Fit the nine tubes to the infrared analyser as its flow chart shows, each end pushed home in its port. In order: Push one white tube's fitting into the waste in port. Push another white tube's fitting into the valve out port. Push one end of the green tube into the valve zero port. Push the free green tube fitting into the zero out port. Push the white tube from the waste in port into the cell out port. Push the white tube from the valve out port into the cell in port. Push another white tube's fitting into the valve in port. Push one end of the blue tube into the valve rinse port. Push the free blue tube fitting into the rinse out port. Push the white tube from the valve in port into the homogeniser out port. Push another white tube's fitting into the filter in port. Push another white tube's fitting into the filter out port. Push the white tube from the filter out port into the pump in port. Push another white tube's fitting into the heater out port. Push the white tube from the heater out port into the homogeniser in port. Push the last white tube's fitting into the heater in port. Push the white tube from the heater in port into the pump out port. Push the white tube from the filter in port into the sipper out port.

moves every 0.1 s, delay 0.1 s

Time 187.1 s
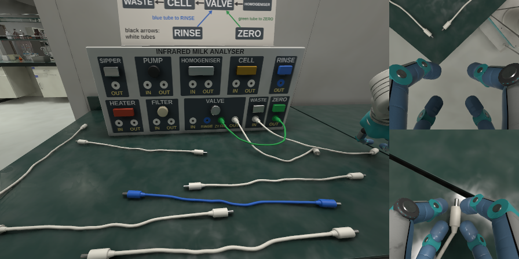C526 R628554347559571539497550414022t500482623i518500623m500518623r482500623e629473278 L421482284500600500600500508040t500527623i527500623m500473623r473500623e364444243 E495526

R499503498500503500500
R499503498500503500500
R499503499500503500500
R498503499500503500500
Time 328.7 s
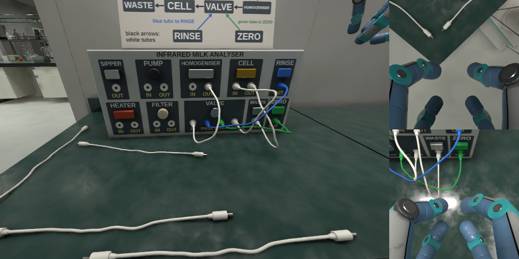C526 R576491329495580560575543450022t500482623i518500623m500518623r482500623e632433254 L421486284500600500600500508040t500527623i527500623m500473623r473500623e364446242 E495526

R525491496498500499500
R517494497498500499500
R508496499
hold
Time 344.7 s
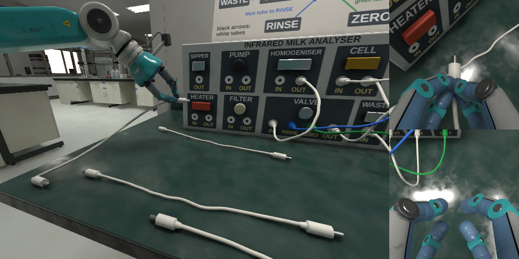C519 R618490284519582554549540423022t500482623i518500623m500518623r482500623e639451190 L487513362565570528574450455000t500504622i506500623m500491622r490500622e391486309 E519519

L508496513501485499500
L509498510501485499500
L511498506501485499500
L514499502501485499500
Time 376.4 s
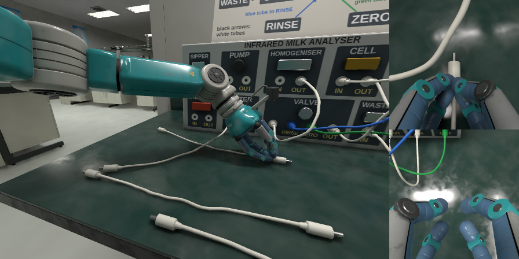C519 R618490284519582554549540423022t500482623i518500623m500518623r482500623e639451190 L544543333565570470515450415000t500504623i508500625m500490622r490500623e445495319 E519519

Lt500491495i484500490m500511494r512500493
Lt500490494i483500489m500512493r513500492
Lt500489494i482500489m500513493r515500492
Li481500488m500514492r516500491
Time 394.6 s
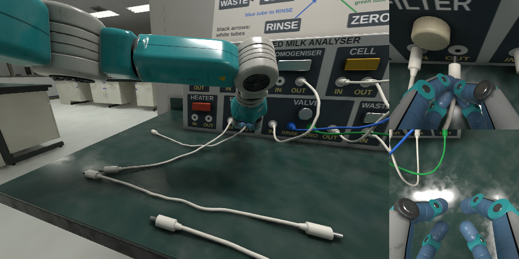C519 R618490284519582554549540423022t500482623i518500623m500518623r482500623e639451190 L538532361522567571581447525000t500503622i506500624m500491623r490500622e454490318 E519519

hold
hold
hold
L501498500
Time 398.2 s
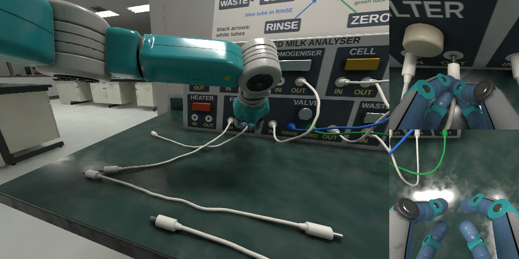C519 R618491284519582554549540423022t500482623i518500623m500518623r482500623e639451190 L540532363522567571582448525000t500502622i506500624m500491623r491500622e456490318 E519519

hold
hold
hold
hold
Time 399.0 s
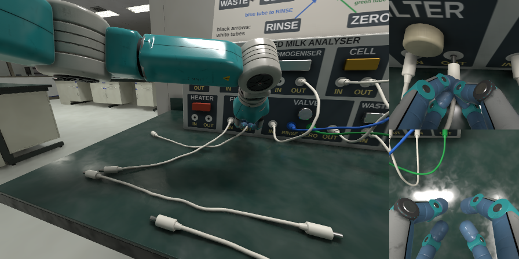C519 R618491284519582554549540423022t500482623i518500623m500518623r482500623e639451190 L539532363522567571581448525000t500502622i506500624m500491623r491500622e456490318 E519519

L500497499500500500500t500480485i467500472m500530476r529500477
hold
L500497501
Li467500471
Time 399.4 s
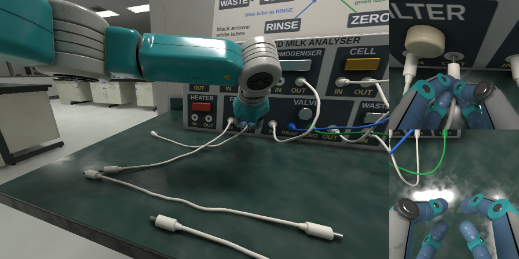C519 R618491284519582554549540423022t500482623i518500623m500518623r482500623e639451190 L539532363522567571581447525000t500502622i506500624m500491623r490500622e456489318 E519519

L500498501
hold
L500499502
L500499502
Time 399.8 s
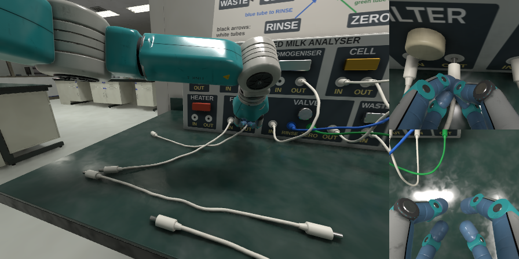C519 R618491284519582554549540423022t500482623i518500623m500518623r482500623e639451190 L539532363522567571581447525000t500502622i506500624m500491623r490500622e456489318 E519519

L500499502
L500498502
L500498502
L501498502
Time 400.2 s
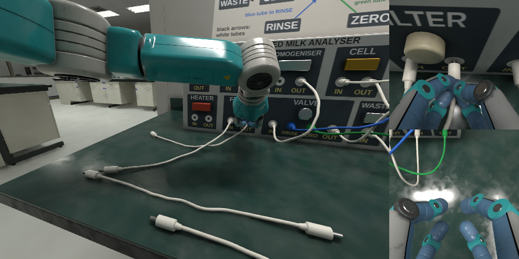C519 R618491284519582554549540423022t500482623i518500623m500518623r482500623e639451190 L540532364522567571581447525000t500502622i506500624m500491623r490500622e456489317 E519519

L501498503
L501498503
L501498503t500479483i466500469m500531474r530500475
L501498503t500476480i463500464m500534469r533500470
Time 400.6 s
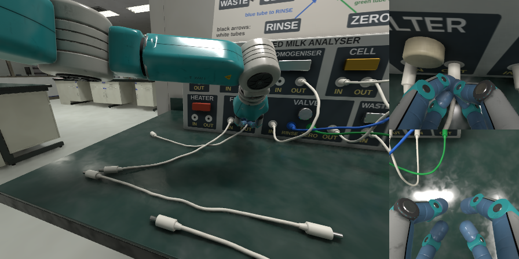C519 R618490284519582554549540423022t500482623i518500623m500518623r482500623e639451190 L540532365521567571581447525000t500502622i506500624m500491623r490500622e457489317 E519519

R500499500 L500499500t500474477i461500458m500537464r536500465
L500498500t500473475i460500455m500538461r537500462
hold
Li460500456
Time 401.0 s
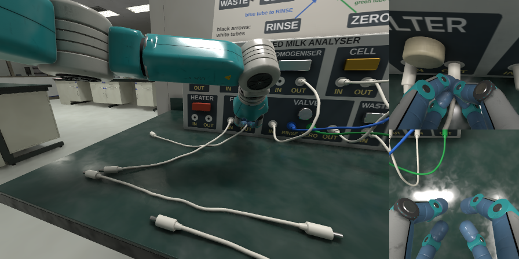C519 R618491285519582554549540423022t500482623i518500623m500518623r482500623e639451190 L540532365521567571581447525000t500502621i506500624m500491623r491500622e457489317 E519519

hold
hold
hold
hold
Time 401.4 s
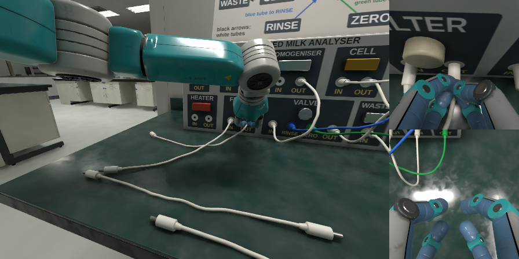C519 R618491285519582554549540423022t500482623i518500623m500518623r482500623e639451190 L540532365521567571581447525000t500502621i506500624m500491623r491500622e457489317 E519519

hold
hold
hold
hold
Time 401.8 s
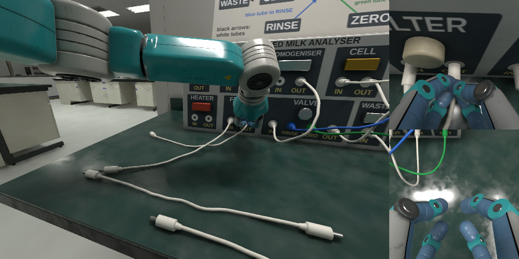C519 R618491285519582554549540423022t500482623i518500623m500518623r482500623e639451190 L540532365521567571581447525000t500502621i506500624m500491623r491500622e457489317 E519519

hold
L500497499t500475477i461500459m500536464r536500465
L500497498t500487488i474500477m500525479r525500480
L499497496t500506498i498500494m500504495r504500495
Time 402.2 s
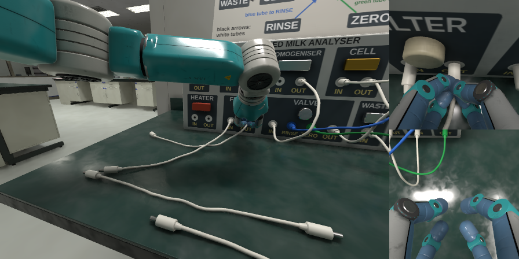C519 R618491285519582554549540423022t500482623i518500623m500518623r482500623e639451190 L540532365521567571581447525000t500502621i506500624m500491623r491500622e457489317 E519519

L498496494t500515502i511500499m500492500r492500501
L498494492t500514503i511500500m500491501r491500501
L499492493m500490502r491500502
L499491495t500504501m500495501r496500501
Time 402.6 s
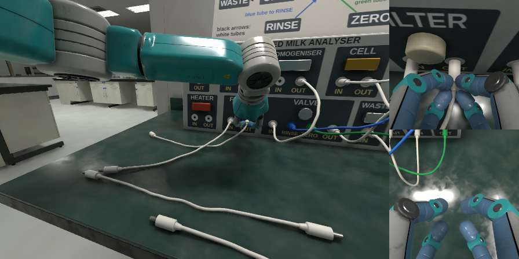C519 R618490285519582554549540423022t500482623i518500623m500518623r482500623e639451190 L540531364522567571581447525014t500514622i513500622m500486622r486500622e456489318 E519519

L497489494m500499500
L497488493m500501500
L498489494
hold
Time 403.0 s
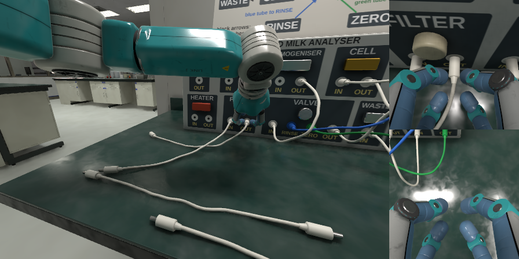C519 R618491285519582554549540423022t500482623i518500623m500518623r482500623e639451190 L539527361522567571581447525022t500518623i518500623m500482623r482500623e455487318 E519519

L500497498
hold
hold
hold
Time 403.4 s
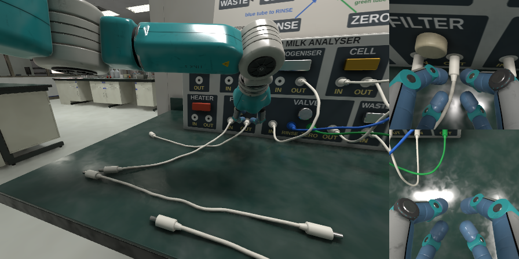C519 R618491285519582554549540423022t500482623i518500623m500518623r482500623e639451190 L539526360521567571581447525022t500518623i518500623m500482623r482500623e455487318 E519519

hold
hold
hold
hold
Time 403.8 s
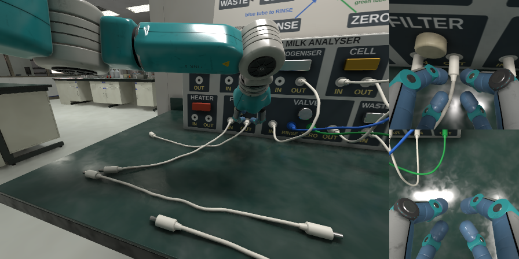C519 R618491285519582554549540423022t500482623i518500623m500518623r482500623e639451190 L539526360521567571581447525022t500518623i518500623m500482623r482500623e455487318 E519519

hold
hold
hold
hold
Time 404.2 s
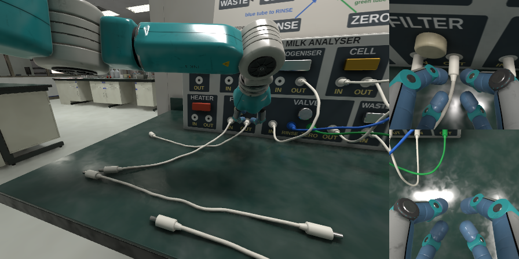C519 R618491285519582554549540423022t500482623i518500623m500518623r482500623e639451190 L539526360521567571581447525022t500518623i518500623m500482623r482500623e455487318 E519519

hold
hold
L492494495500497500500
L483490489500494500500
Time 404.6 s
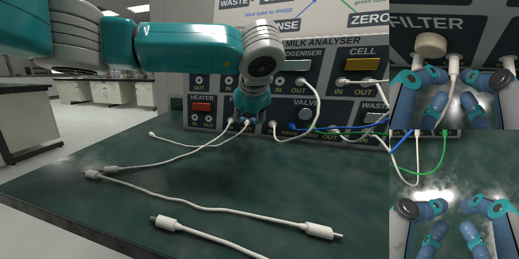C519 R618491285519582554549540423022t500482623i518500623m500518623r482500623e639451190 L538526360521567571581447526022t500518623i518500623m500482623r482500623e454487319 E519519

L475487485500490500500
L470486483499487500500
L468490487499485500500e488488504
L466495494499484501500e489480505
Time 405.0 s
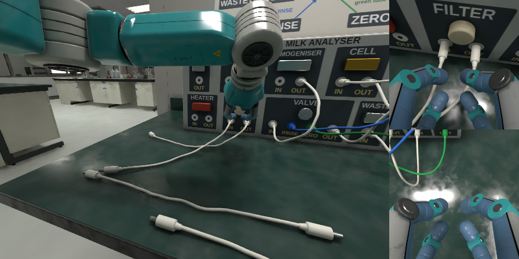C519 R618491285519582554549540423022t500482623i518500623m500518623r482500623e639451190 L527522354510568573576447539022t500518623i518500623m500482623r482500623e448484320 E519519

L467497499499484501500e489481504
L467498501499485500500e488484503
L467498503499485500500e488486502
L467501504499484500500e489487502
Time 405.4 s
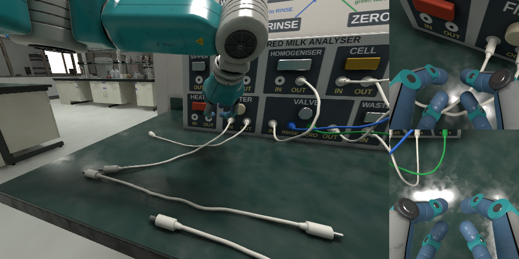C519 R618490285519582554549540423022t500482623i518500623m500518623r482500623e639451190 L513521354495568573566448554022t500518623i518500623m500482623r482500623e444477322 E519519

L469502505499484500500e490488501
L469502506499485500500
L469502507499485500500e489491501
L469504508498485500500
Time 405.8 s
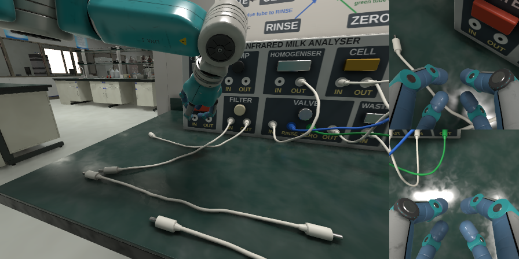C519 R618491285519582554549540423022t500482623i518500623m500518623r482500623e639451190 L499523356478569569552449568022t500518623i518500623m500482623r482500623e439474322 E519519

L470502510499486500500
L468504511500488500500e483500500
L467509513500491500500
L470513515500494500500
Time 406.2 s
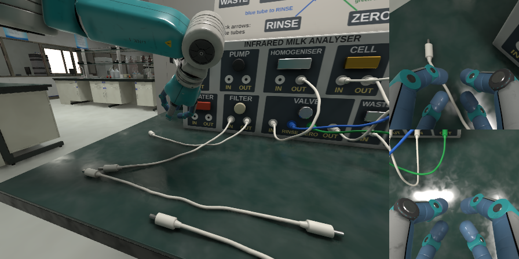C519 R618490285519582554549540423022t500482623i518500623m500518623r482500623e639451190 L485524360464570562536450578022t500518623i518500623m500482623r482500623e433471323 E519519

L473516516500495500500
L477515516500495500500
L482511513500496500500
L488507509
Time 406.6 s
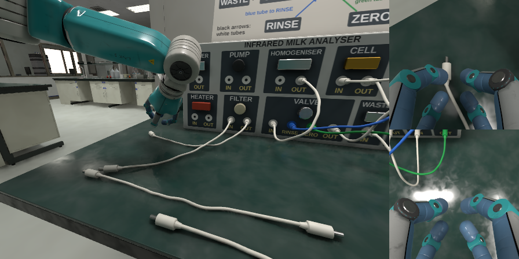C519 R618490285519582554549540423022t500482623i518500623m500518623r482500623e639451190 L472532368459571558528450582022t500518623i518500623m500482623r482500623e425475322 E519519

L493503504
hold
hold
hold
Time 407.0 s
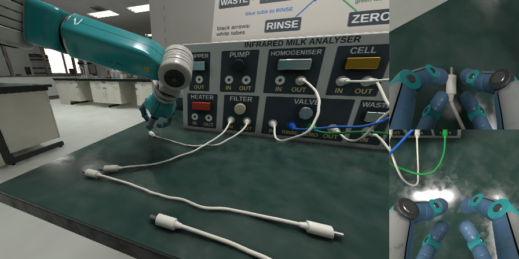C519 R618490285519582554549540423022t500482623i518500623m500518623r482500623e639451190 L469534370458571557528450582022t500518623i518500623m500482623r482500623e424476322 E519519

L500499500
L500501499
L499504498
L499504498
L499504498
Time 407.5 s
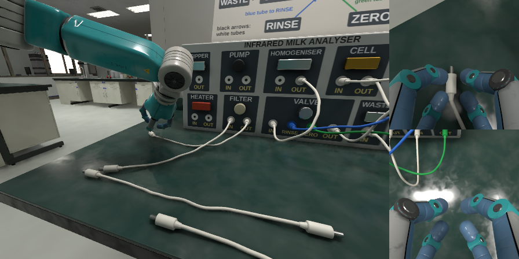C519 R618490285519582554549540423022t500482623i518500623m500518623r482500623e639451190 L469536370458571557528450582022t500518623i518500623m500482623r482500623e424477322 E519519

L499504497
L498504497
L498503498500501500500
L499503499
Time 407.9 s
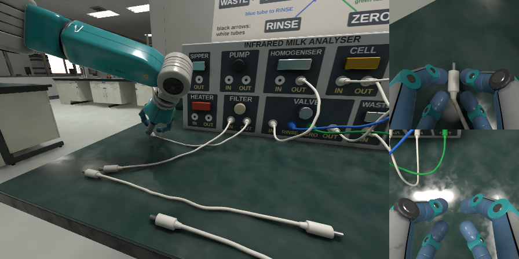C519 R618490285519582554549540423022t500482623i518500623m500518623r482500623e639451190 L469538369458570557528450582022t500518623i518500623m500482623r482500623e423478322 E519519

L499504499
L499504499
L499504499
L500504499
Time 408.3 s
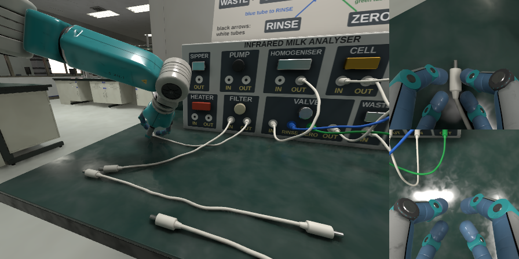C519 R618490285519582554549540423022t500482623i518500623m500518623r482500623e639451190 L468540369459571558528450582022t500518623i518500623m500482623r482500623e423479322 E519519

L500503499
L500502499
L500501499
L499502499
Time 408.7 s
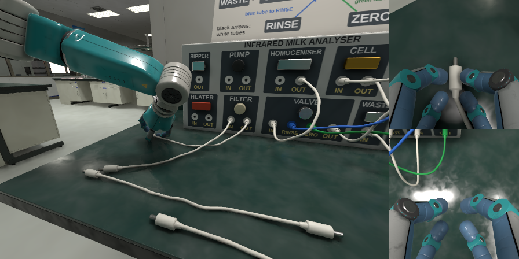C519 R618490285519582554549540423022t500482623i518500623m500518623r482500623e639451190 L468542369459570558528450582022t500518623i518500623m500483623r482500623e424480322 E519519

L500499500
L499498499m500498501
Lr498500501
hold
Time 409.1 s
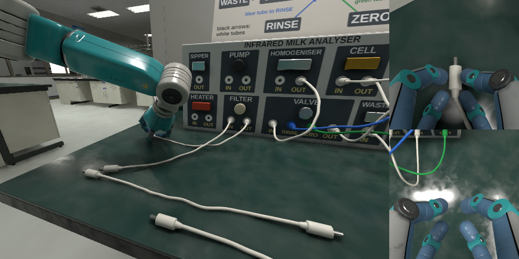C519 R618490285519582554549540423022t500482623i518500623m500518623r482500623e639451190 L468542369459571558528450582021t500518623i518500623m500484623r483500622e424480322 E519519

Lm500498501r498500501
hold
Lm500498501r498500501
L500499500
L501500500t500496500i496500500m500503501r503500501
Lt500495500m500504500r504500500
Lt500495500i496500500m500505500r505500500
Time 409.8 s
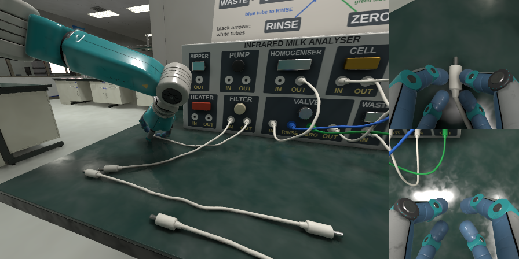C519 R618490285519582554549540423022t500482623i518500623m500518623r482500623e639451190 L469542369459571558528450582018t500516623i516500623m500485623r485500623e424480322 E519519

Lt500495500i495500500m500505500r505500500
Lt500495500i495500500m500503500r505500500
Lt500495500i495500500m500500499r499500500
Lt500495500i495500500m500499499r499500499
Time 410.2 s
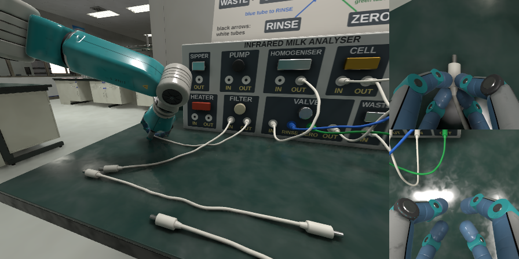C519 R618490285519582554549540423022t500482623i518500623m500518623r482500623e639451190 L469543369459571558528450582008t500509623i511500623m500488624r488500624e424480322 E519519

Lt500495500i495500500
Lt500500499i494500500
L500500500t500493496i491500495m500508496r508500496
Lt500492496i490500494m500510496r510500496
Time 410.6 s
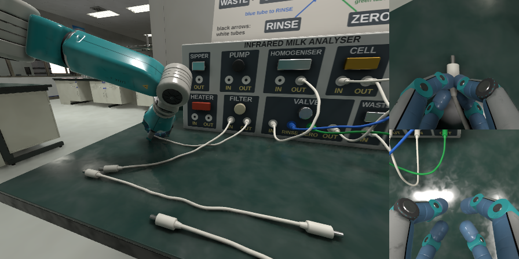C519 R618490285519582554549540423022t500482623i518500623m500518623r482500623e639451190 L469543369459570558528450582008t500508624i508500625m500487623r487500623e424480322 E519519

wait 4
Lt500493496
hold
L499501499
hold
